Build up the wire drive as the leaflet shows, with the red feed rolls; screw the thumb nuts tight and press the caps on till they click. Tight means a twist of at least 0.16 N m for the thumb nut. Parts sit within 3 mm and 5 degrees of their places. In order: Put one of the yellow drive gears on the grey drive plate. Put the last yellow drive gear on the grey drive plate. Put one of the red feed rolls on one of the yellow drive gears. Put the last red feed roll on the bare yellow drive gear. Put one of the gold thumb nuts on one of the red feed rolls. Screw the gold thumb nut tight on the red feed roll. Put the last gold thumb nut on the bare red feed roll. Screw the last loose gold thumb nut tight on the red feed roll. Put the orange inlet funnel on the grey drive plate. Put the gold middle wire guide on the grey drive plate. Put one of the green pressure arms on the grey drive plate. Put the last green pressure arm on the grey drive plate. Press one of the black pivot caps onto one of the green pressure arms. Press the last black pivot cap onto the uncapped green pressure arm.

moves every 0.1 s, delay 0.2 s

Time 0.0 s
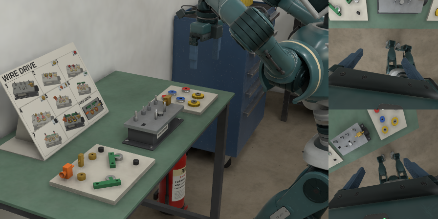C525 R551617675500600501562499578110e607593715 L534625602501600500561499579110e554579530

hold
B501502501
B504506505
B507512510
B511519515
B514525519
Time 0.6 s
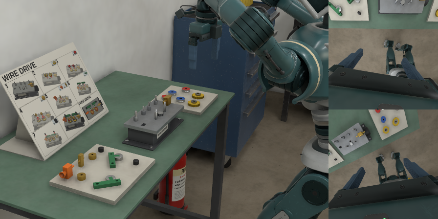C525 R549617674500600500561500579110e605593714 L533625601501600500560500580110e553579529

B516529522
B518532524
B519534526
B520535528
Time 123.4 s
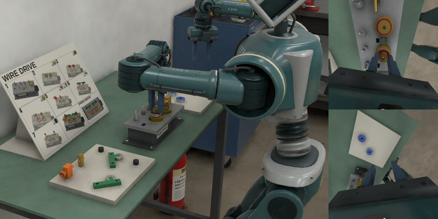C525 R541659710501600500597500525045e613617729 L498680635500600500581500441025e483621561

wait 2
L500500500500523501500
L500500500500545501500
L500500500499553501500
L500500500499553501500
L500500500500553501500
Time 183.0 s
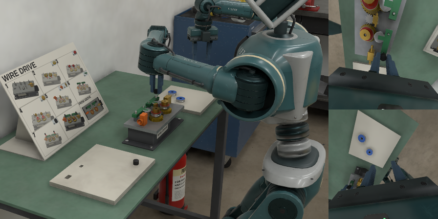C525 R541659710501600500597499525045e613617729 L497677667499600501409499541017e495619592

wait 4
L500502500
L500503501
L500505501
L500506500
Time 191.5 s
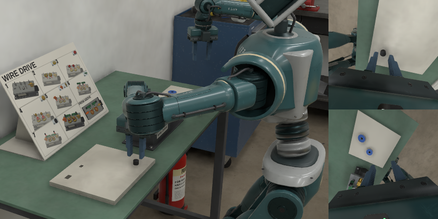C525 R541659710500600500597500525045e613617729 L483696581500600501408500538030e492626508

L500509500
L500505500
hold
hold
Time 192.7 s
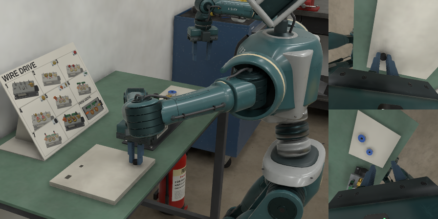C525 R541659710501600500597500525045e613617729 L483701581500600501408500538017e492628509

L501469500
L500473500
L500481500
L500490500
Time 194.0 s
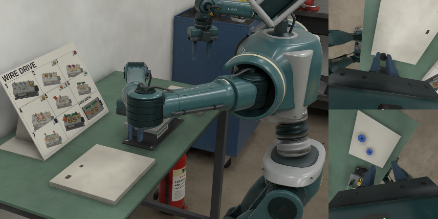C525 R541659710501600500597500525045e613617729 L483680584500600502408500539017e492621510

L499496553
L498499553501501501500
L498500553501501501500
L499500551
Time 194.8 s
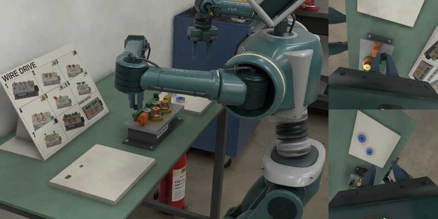C525 R541660710501600500597499525045e613616729 L480674626500600501409500541017e482617551

L499506502
L500504501
L500502500
hold
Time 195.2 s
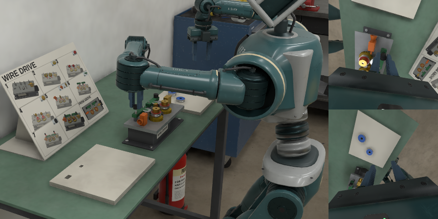C525 R541659710501600500597500525045e613616729 L480676631500600501409499542017e482619556

hold
L500501500
hold
hold
hold
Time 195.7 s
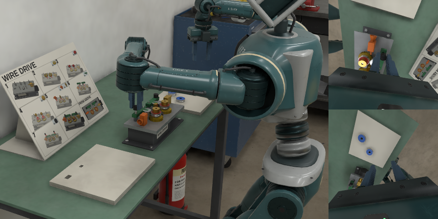C525 R541659710501600500597500525045e613616729 L480677631500600501409499542017e482619556

L500501500
L500503500
L500505500
L500506500
L500505500
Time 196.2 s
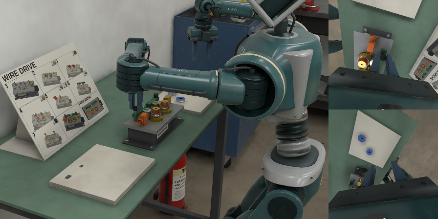C525 R541659710501600500597500525045e613616729 L480678631500600501409499542017e482619556

L500503500
hold
hold
hold
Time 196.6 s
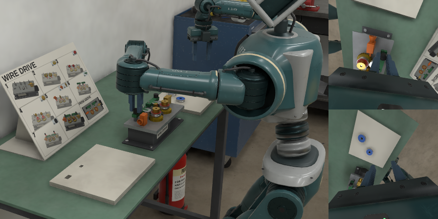C525 R541659710501600500597500525045e613616729 L480680631500600501409499542017e482620556

L500501499
L500503499
L500505500e500500499
L500506500e500500500
L500508500e500502500
L500509500e500503501
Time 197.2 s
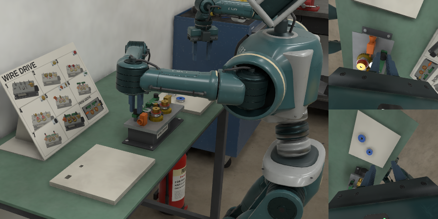C525 R541659710500600500597500525045e613616729 L480680631499600502409499541017e482620556

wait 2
L500506500
L500503500
L500502500
L500501500
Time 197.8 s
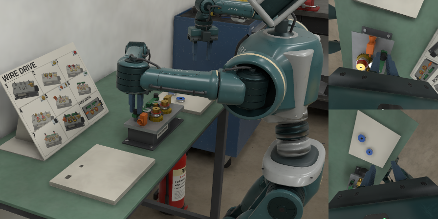C525 R541659710500600500597500525045e613616729 L480681631499600502409499542017e482620556

hold
hold
L500501500500500500509
hold
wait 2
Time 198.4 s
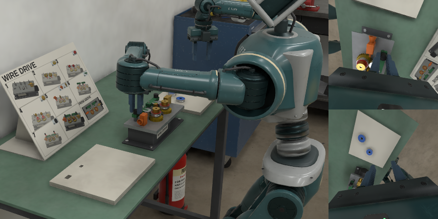C525 R541659710500600500597500525045e613616729 L480681631499600501409499542017e482620556

L500501500500500499509
hold
L500501500500500500500
hold
L500500500
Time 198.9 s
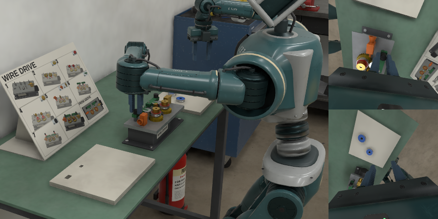C525 R541659710501600500597500525045e613616729 L480681631500600502409499542018e482620556

L500499500
L500497500
L500496500
hold
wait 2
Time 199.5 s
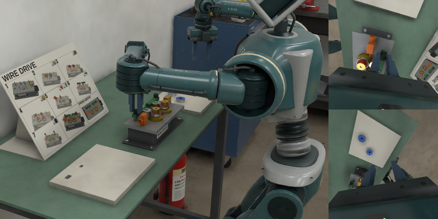C525 R541660710501600500597499525045e613616729 L480680631500600501409499542018e482620556

L500499500
hold
L500500500
hold
hold
L500500500500500500515
L500500500500500500508
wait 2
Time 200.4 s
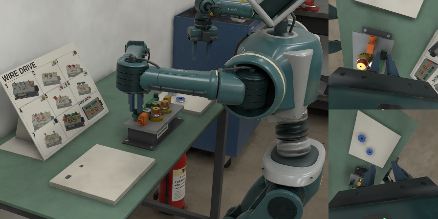C525 R541659710501600500597500525045e613616729 L480680631500600502409499542023e482620556

L501496499
L501490499
L503479500500502500500
L507468499500506500500
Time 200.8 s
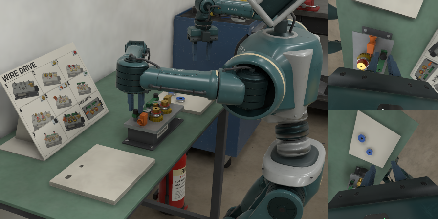C525 R541660710501600500597500525045e613616729 L480679631500600501409499542026e482619556

L512465499500511500540
L516472498500515500540
L519479499500517500540
L520485499499517500540
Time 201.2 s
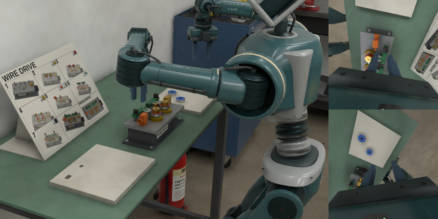C525 R541659710501600500597500525045e613616729 L483667631500600502413499550027e482614555

L520488499499517500535
L520489499500517500500
L520489499500518500500
L521490499500518499500
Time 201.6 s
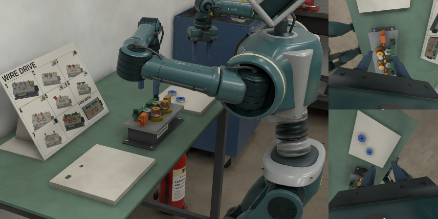C525 R541659710501600500597500525045e613616729 L492660631500600501429499570063e483610556

L521491499500517499500
L520490499500517500500
L516492499500514500500
L511494499499510500500
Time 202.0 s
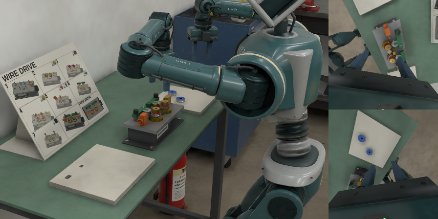C525 R541659710501600500597500525045e613616729 L501655631501600502450499586080e484609557

L506496499499506500500
L503498500
L502500500
L501500500
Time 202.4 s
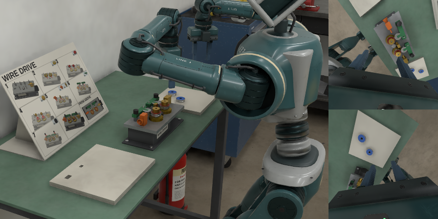C525 R541659710501600500597500525045e613616729 L506652630501600501465500594080e484607559

hold
hold
hold
hold
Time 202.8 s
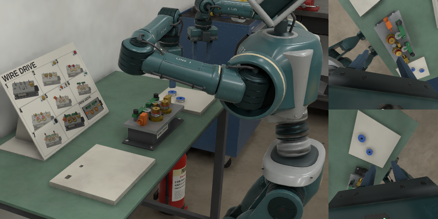C525 R541659710501600500597500525045e613616729 L507652630501600501465500594080e484607559

hold
hold
hold
hold
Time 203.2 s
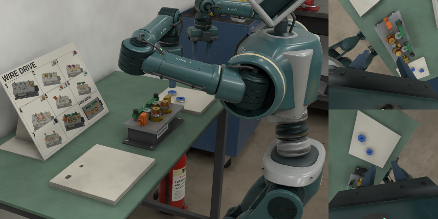C525 R541659710501600500597500525045e613616729 L507652630501600501465500594080e484607559

hold
hold
hold
hold
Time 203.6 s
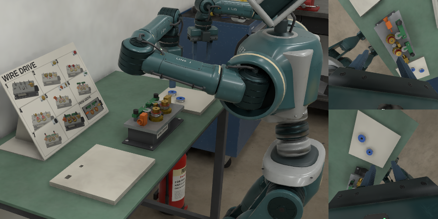C525 R541659710501600500597500525045e613616729 L507652630501600501465500594080e484607559

done
